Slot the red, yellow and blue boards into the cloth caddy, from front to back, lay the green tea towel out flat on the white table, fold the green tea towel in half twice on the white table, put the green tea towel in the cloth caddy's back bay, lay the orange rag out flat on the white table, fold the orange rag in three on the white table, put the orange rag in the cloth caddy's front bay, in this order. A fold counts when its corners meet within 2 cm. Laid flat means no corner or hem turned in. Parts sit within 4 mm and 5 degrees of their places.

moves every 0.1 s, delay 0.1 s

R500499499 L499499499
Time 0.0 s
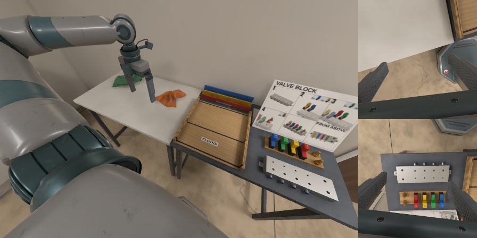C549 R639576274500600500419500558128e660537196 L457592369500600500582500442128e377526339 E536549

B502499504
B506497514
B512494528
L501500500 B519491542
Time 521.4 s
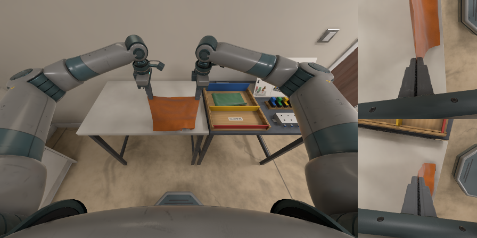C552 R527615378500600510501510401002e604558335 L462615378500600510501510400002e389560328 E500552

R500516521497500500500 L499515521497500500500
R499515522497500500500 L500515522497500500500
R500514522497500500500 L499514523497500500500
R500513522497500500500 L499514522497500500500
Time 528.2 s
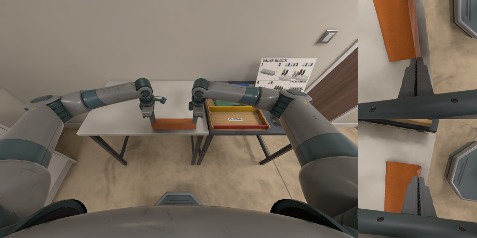C552 R526652363500600503501503400002e605580331 L461652363500600504501504400002e386580322 E500552

R502509489 L502509490497500500500e502503501
R501505493498500500500 L501506493
hold
hold
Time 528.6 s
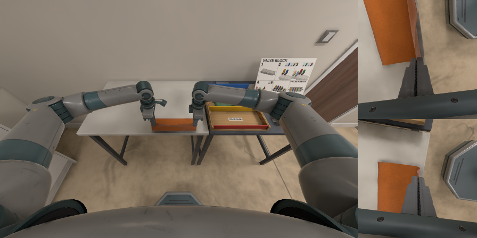C552 R526655360500600501501501400002e605582330 L462654360500600501501501400002e386581322 E500552

hold
L500499499
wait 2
R501499501499500500500 L500499501499500500500
R500500504498500500500 L499500503498500500500
R500500508497500500500 L499501507497500500500
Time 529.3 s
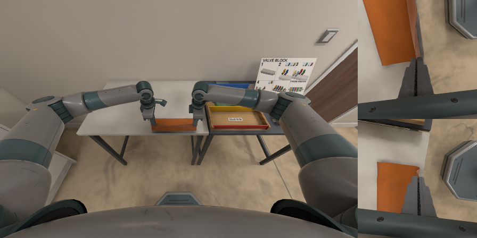C552 R526655360500600500501500400002e605582330 L462654360500600500501500400002e386581322 E500552

R500501512495500500500 L499502511495500500500
R501501516495500500500e489496507 L500502514494500500500
R501501517494500500500 L500501516494499500500
R500501518494500500500 L500502516494499500500
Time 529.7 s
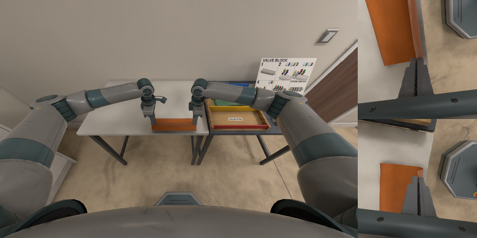C552 R526655364501600495502495400002e603581331 L461655364500600494501494400002e388581323 E500552

R499502518494500500500 L499502515494500500500
R499503516494500500500 L499503515494500500500
R499503515494500500500 L499504515494500500500
R500505515493501500500 L500505515493500500500
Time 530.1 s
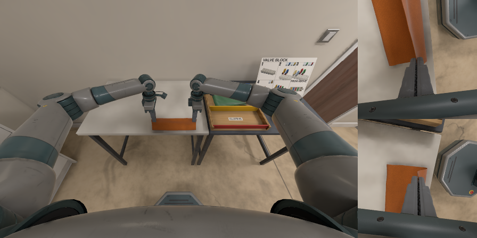C552 R526656370501599487502487401002e598580333 L461656369500599487501487401002e393581326 E500552

R500507515493501500500 L501507514493500500500
R499509515492500500500 L500508514493500500500
R499510514493500500500 L500508514493500500500
R498510513493500500500 L500509514492500500500
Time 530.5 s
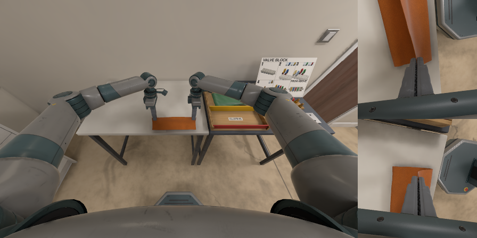C552 R525658375500598479501479402002e591581335 L461658374500598479501479402002e399581329 E500552

R498510512493500500500 L500510512492500500500
R499511511493500500500 L500511511493500500500
R501511511493500500500 L500512511494500500500
R502512511494500500500 L499513511494500500500
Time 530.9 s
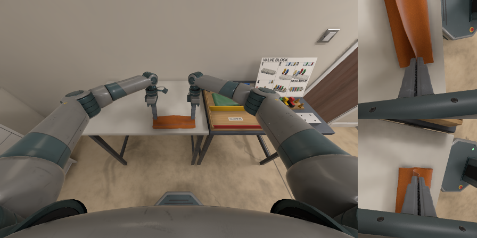C552 R525662379500596471501471404002e583582337 L461662378501596471501471404002e407583331 E500552

R502513511494500500500 L498513510494500501500
R501512509495500500500 L499512509495500501500
R501510506496500500500 L500511507496500500500
R501506503 L501507505
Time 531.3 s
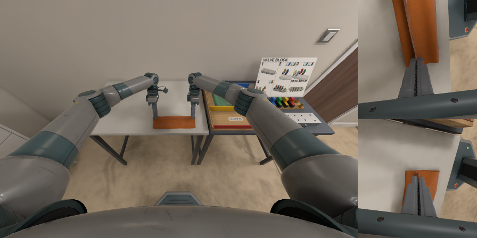C552 R525666383500593464501464407002e573584338 L461666382501593464501464407002e416584334 E500552

L500504502499500500500
R500501499
hold
hold
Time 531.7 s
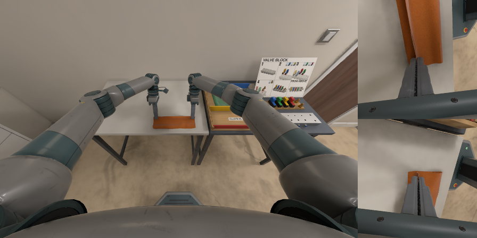C552 R525668384500593463501463407002e569584338 L461668383501593463501463407002e420585335 E500552

hold
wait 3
L501498498499500500500
hold
R501498499500500500522 L501498499500500500522
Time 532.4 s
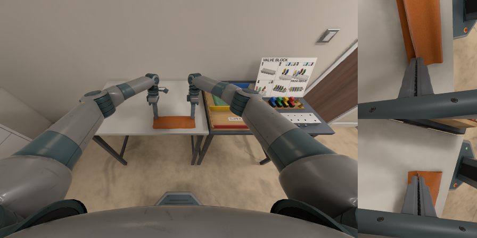C552 R525668384500593463501463407002e569584338 L461668383501593463501463407002e421585335 E500552

R501496499 L501496500501500500500
R500492500501500500500 L501492500502500500500
R500487502503500500500 L500487501503500500500
R501483503505500500500 L500484501504500500500e492490501
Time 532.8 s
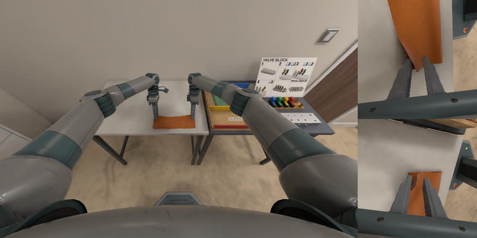C552 R525667384500593463501463407024e569584338 L461667383501593463501463407024e421585335 E500552

R502481503505500500500 L500482502505500500500
R502481502505500500500 L500482502505500500500
R502484501504500500500 L499484502505500500500
R501488500503500500500 L500486501
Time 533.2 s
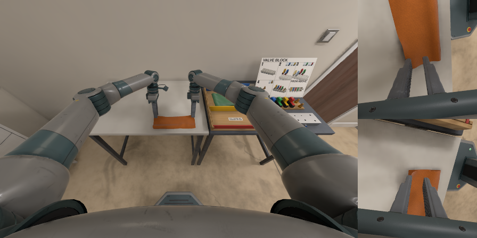C552 R526662386500595468501468405024e574582338 L461663384501595468501468405024e416582335 E500552

L500491500
hold
hold
hold
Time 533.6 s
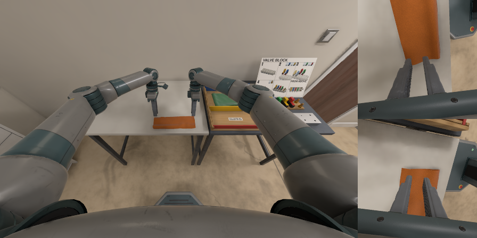C552 R526660386501595470501470405024e576580338 L461659385500595470501470405024e414580334 E500552

hold
hold
R501498498
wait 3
R500498498502500500500 L501498497502500500500
